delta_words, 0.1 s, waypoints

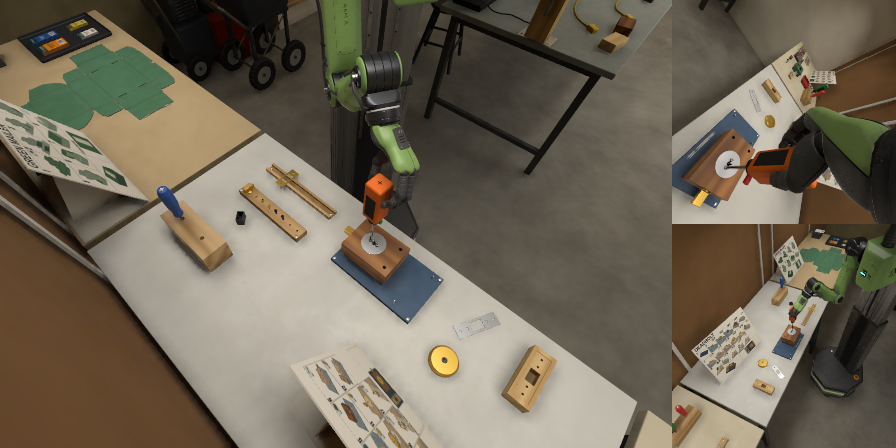R 98 542 425, -31 91 -27, 71 4 -70, 36, tips 15 19 124, 21 70 125, 3 70 125, -13 69 122. Base. Camera 806, 0 84 54, 100 -1 0

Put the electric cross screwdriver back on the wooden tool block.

R down 4 tipaway 0 close 15t505537487i500479494m500489496r500495499 B500500500
